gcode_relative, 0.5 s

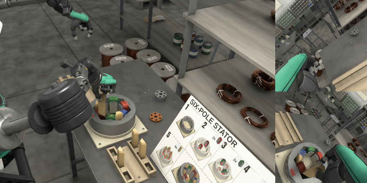R 468 -31 996, 3 -1 -100, 87 49 2, 3, tips 16 35 124, 16 60 125, 7 45 63, -10 43 56, -22 41 51. L 527 335 1066, 0 0 -100, -100 -1 0, 33, tips 15 -14 124, 15 -79 126, 7 -44 74, -10 -40 66, -22 -40 59. Camera 132 -879 1742, 39 68 -62, 88 -47 4

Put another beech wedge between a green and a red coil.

T1 G91 G1 X-0.8 Y-0.7 Z-39.8 A0.0 B0.0 C0.0 S0.0
T2 G91 G1 X0.1 Y-0.1 Z0.0 A0.0 B0.0 C0.0 S32.7
